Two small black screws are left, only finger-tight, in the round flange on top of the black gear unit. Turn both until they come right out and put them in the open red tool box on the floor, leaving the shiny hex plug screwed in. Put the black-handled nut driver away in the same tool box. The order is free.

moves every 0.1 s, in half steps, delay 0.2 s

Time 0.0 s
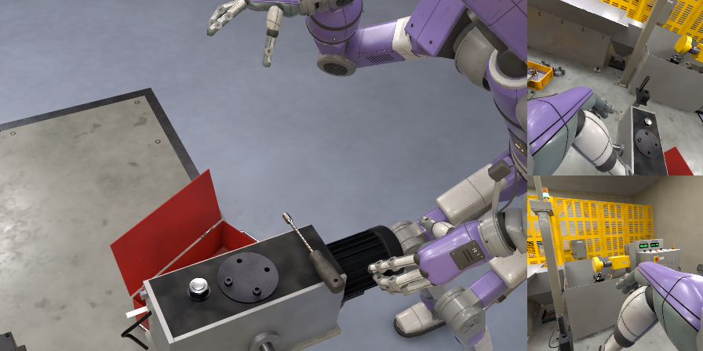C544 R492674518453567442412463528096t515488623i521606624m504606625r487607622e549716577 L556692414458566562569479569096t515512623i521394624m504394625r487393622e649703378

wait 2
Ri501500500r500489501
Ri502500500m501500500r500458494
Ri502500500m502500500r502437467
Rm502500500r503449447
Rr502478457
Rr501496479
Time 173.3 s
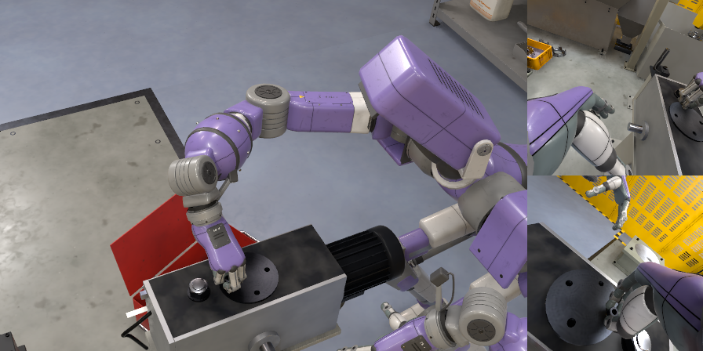C544 R489757444499600500552500414010t517534624i524560626m506558625r490543556e506721527 L551748411462566564568473568096t515512623i521394624m504394625r487393622e648746371

R502500501502584499500t500497500i500503500m500503500e503474559
R502500501500598500500i500503500
R504500501498598499500t500499500i500503500m500503500r500499502
R504500501498598499500t499499500i500501500r500499505
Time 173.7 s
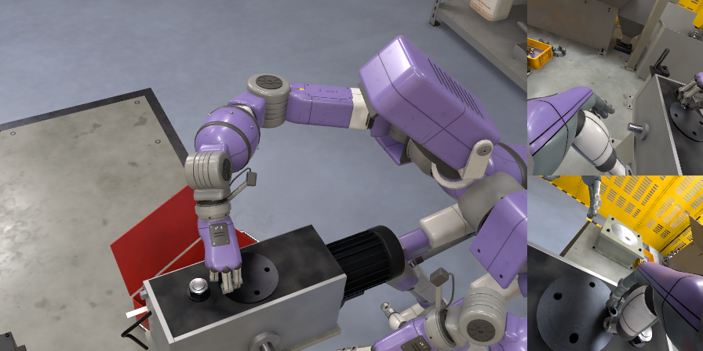C544 R489757444500600502507502400015t516532624i524563626m506561625r490543556e507716538 L551748411462566564568473568096t515512623i521394624m504394625r487393622e648746371

R502500501498600499500i499500500r500498508e502478492
R501498498498602499500r500498506
R501498498500604500500t499499501r500499505
R501498498500604500500m500501501
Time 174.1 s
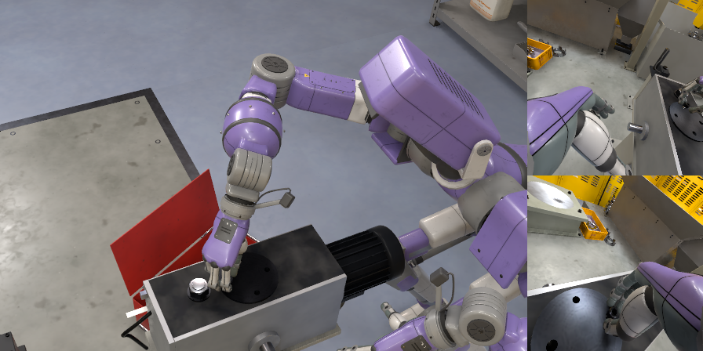C544 R490757444501600501440501420018t516531624i524564626m506563625r490541562e508711538 L551748411462566564568473568096t515512623i521394624m504394625r487393622e648746371

R501502498502604501500r500500502e505474418
R501502498502604501500m500501500
R501500498502606501500e516480403
R502500499502606501500
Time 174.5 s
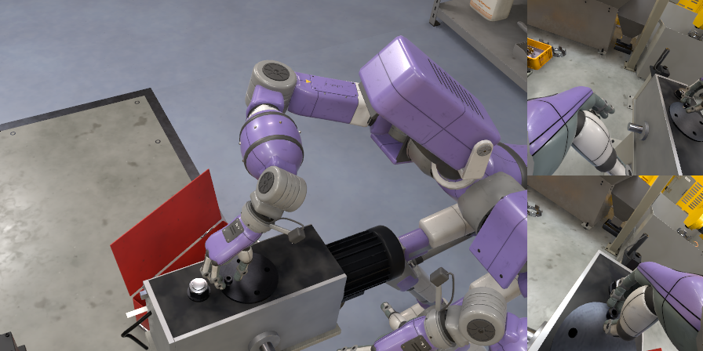C544 R490757444501600499402501481020t515530625i523564626m506564626r490540566e509706522 L551748411462567564568473568096t515512623i521394624m504394625r487393622e648746371

R502498499502604501500e524498403
R502502499502606499500e530500407
R500502500502604499500e536494415
R501500498502602499500e545484417
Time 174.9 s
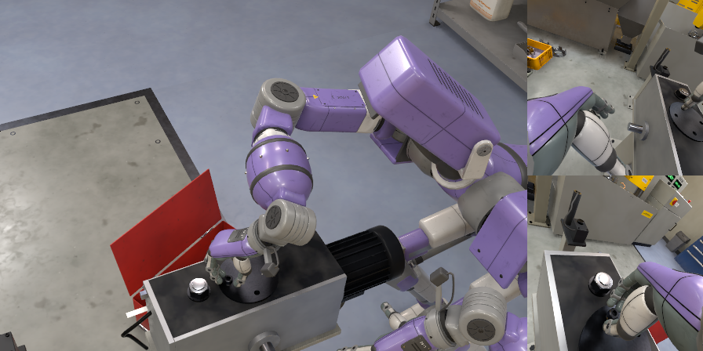C544 R490757443500600499416501554020t515530625i523564626m506565625r490540566e513705503 L551748411462567564568473569096t515512623i521394624m504394625r487393622e648746371

R502500499502602501500e553480413
R501498498500576500500e543486438
R499496498498536501500
hold
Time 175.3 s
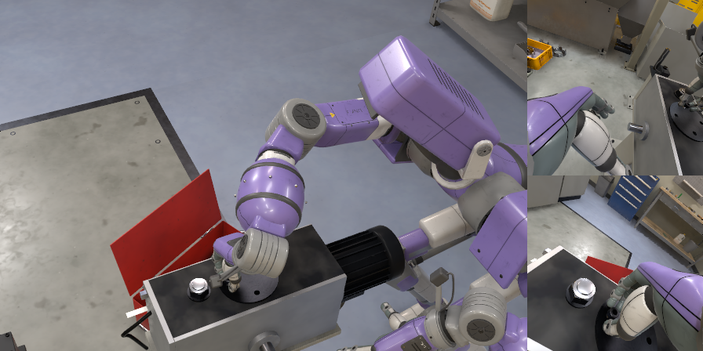C544 R490757443500600500474500597020t515530625i523564626m506565625r490540566e523702487 L551748411462567564568473568096t515512623i521394624m504394625r487393622e648746371

hold
R500502500t500502500i500499500
R502502501500498500500t500506500i500494500m500495500
R501502502501494498500
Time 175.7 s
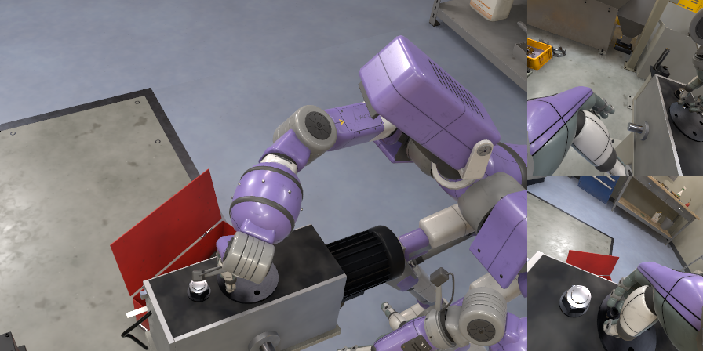C544 R490757443500600499482501598019t515530625i523564626m506565625r490540566e523702486 L551748411462566564568473568096t515512623i521394624m504394625r487393622e648746371

R501500502500480500500t500505500i500495500m500495500
R500500500500464500500t500503499i500497499m500499500
R500500500500436500500t501509497i499496498m500498499r500500498
R500500500500412500500t501513495i499493497m500496497r500500497
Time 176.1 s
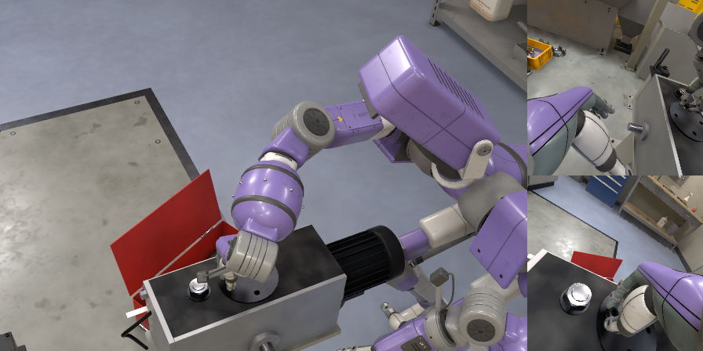C544 R490757443500600499469501595010t515534625i524560626m506560625r490540566e522700489 L551748411462566564568473568096t515512623i521394624m504394625r487393622e648746371

R501498502500400500500
R501498502500396500500t501514495i499493498m500495498r500500497e466490586
R499498502500396500500t501517494i498492497m499494498r500500497e463510591
R499498502500396500500t501518493i498491496m499493497e456544600
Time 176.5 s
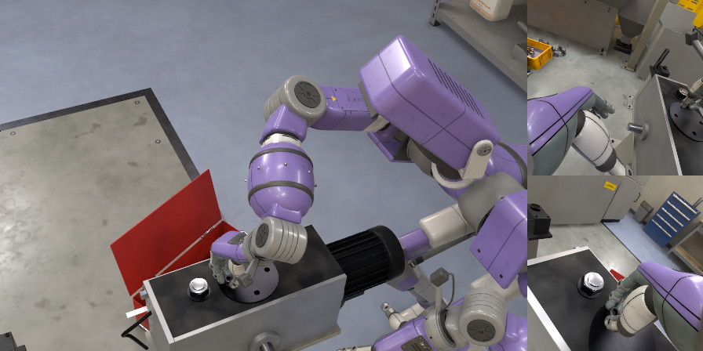C544 R490757443501600500416501555008t516536624i524559625m506559624r490540563e517695503 L551748411462566564568473568096t515512623i521394624m504394625r487393622e648746371

R499498502500396500500i498490496r500500497e457566602
R497498503498396499500t501517494i498490497
R497498503498396499500r500501497
R498498501500398500500e494524584
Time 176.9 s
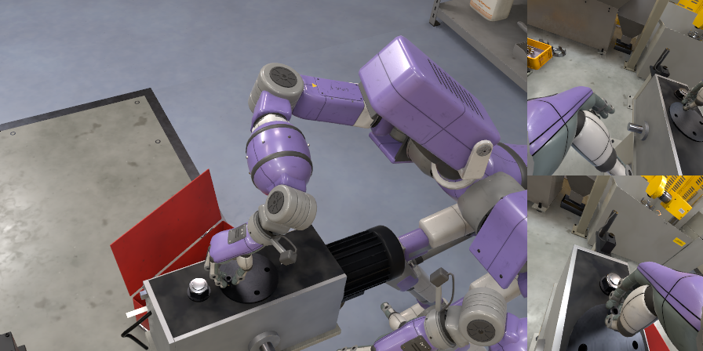C544 R490757444501600500402501482007t516537624i524559625m506558624r490540559e509705524 L551748411462566564568473568096t515512623i521394624m504394625r487393622e648746371

R498498501500396500500
R498498501501398498500t500515494i498491497m500495498r500501499e500524556
R496498501499398498500t500514495i498492497
R496498499499400498500t500513495m500496498r500501499
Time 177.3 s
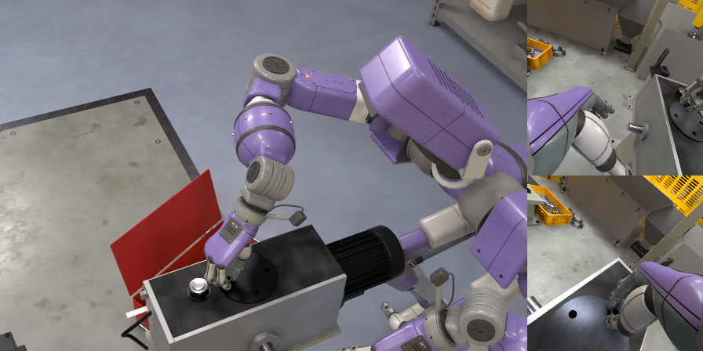C544 R490757444500600502440501420007t516537624i524559625m506559624r490541557e508710538 L551748411462566564568473568096t515512623i521394624m504394625r487393622e648746371

R496498499498400499500t500512496r499501499
R496498499499404498500
R496498499501400498500r500501500
R497498497501402498500t500513495e495516424
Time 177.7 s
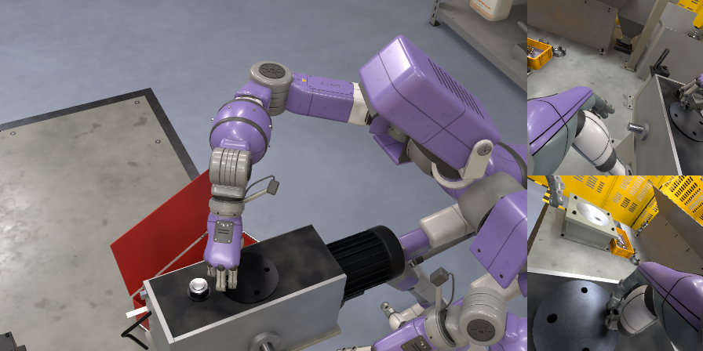C544 R490757444499600501507501400007t515536624i523559625m506559624r489543556e507718537 L551748411462566564568473568096t515512623i521394624m504394625r487393622e648746371

R499498498499430498500i499492497
R499498498499468498500
R499498498501494498500t500515495i499491497m500495498
Rt500516494
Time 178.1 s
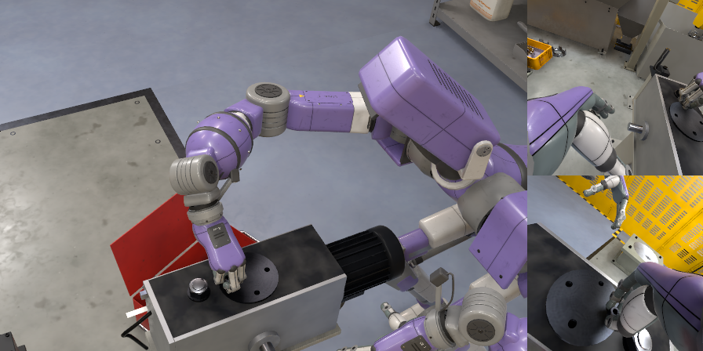C544 R489757444499600500553500415007t515537624i524559625m506559624r490543556e506721527 L551749411462566564568473568096t515512623i521394624m504394625r487393622e648746371

Ri498490497m500494498
Rt500514495i498492497m500495498
R501498498500502500500t500506498i499497499m500498499
R501498498500506500500t500499500i500501500m500501500
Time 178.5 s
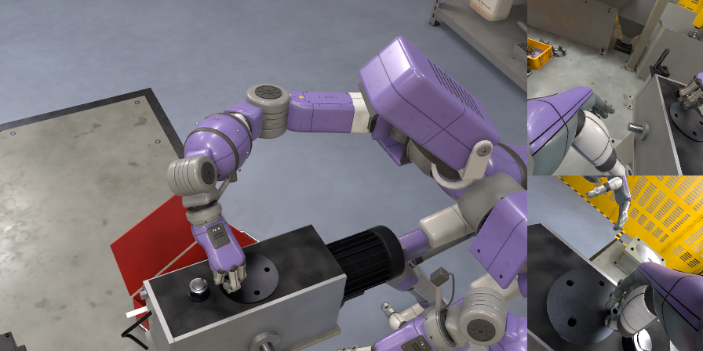C544 R489757444500600500554500416007t516537624i524559625m506558624r490543556e506721526 L551748411462566564568473568096t515512623i521394624m504394625r487393622e648746371

R501498498501518498500t500499500i500501500
R501498498501532498500t500499500i500502500m500502500
R500500500500558500500t500498500i500502500m500503500
R500500500502584501500t500498500i500503500m500503500e505474562
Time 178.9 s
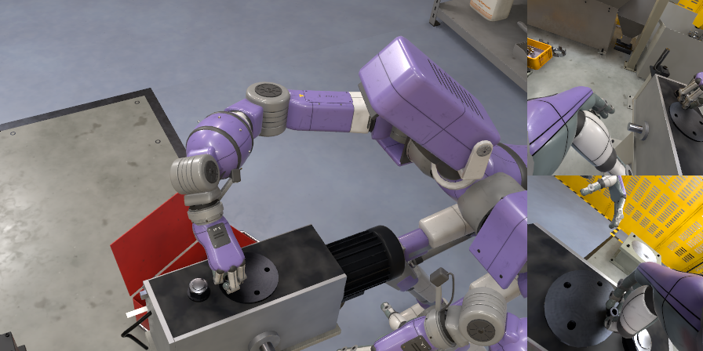C544 R489757444500600500543500410011t515534624i525560625m506560624r490543556e506720529 L551748411462566564568473568096t515512623i521394624m504394625r487393622e648746371

R501500502500598500500t500498500m500501500
R504500501498600499500t500498500i500502500r500499501
R504500501498598499500t500498500m500501501r500499505
R502500499498598499500t500498500i499501500r500497506e502478492
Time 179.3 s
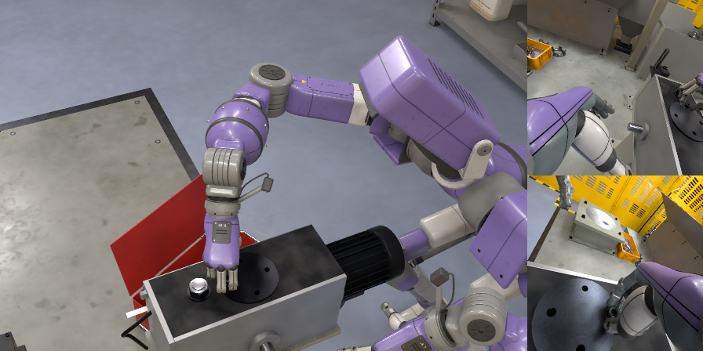C544 R489757444500600501480501402016t515532624i525563625m506562624r490543556e507714540 L551748411462566564568473568096t515512623i521394624m504394625r487393622e648746371

R501500498498602499500m500502501r500498507
R501500498500604500500r500499505
R501498498500604500500
R502500499500606500500r500500502e506472416
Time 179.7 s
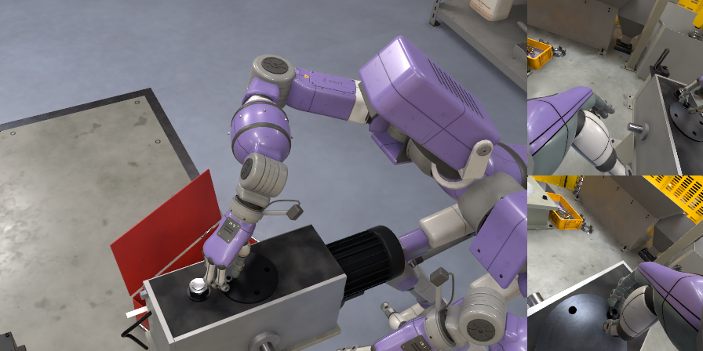C544 R490757444501600500421501439019t515530624i524564625m506564625r490540564e508710535 L551748411462566564568473568096t515512623i521394624m504394625r487393622e648746371

R500500500500604500500
R501500498502604501500e515486400
R501502498502606499500e521486400
R501500498502606499500
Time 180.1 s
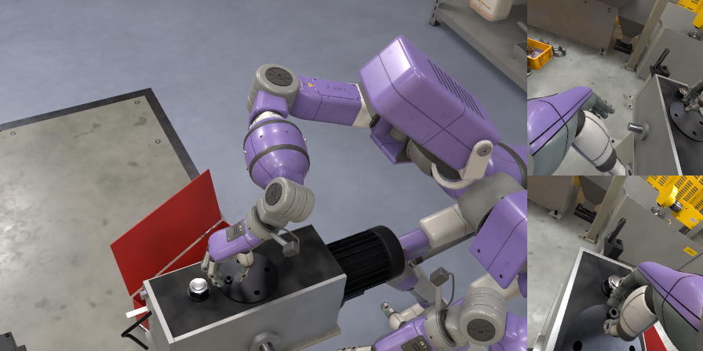C544 R490757444501600499400501509019t515530624i524564625m506564625r490540566e509706518 L551748411462567564568473569096t515512623i521394624m504394625r487393622e648746371

R502500501502606499500e529500408
R502502499502604499500e534500412
R502500499502604501500e543486417
R502502499502602501500e552480415
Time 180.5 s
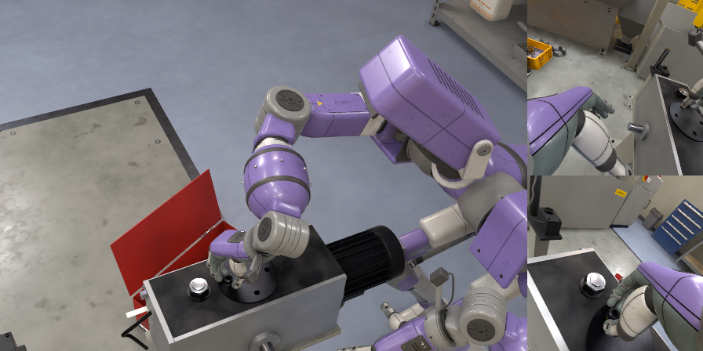C544 R490757443501600499434501575019t515530624i524564625m506564625r490540566e515705499 L551748411462567564568473568096t515512623i521394624m504394625r487393622e648746371

R501498498500576500500e544482434
R499496498500536500500
R498498499500508500500
hold
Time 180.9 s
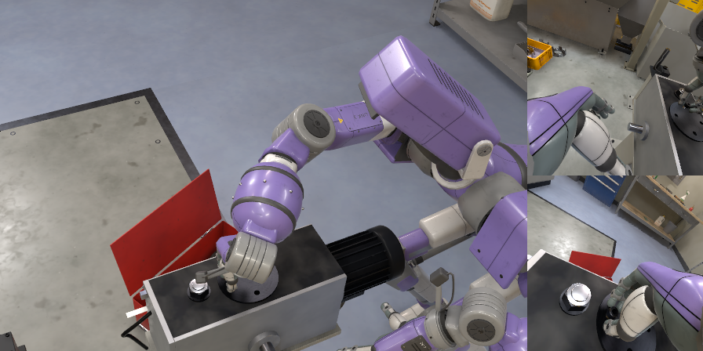C544 R490757443500600499482501598019t515530624i524564625m506564625r490540566e523702486 L551748411462567564568473568096t515512623i521394624m504394625r487393622e648746371

Ri500499500m501499500
R500500500500498500500t500505500i500495500m501495500
R500500500500496500500
R502500501500486500500i500494500m500495500
R502500501500474500500t500500499i500499499m499499499e489492524
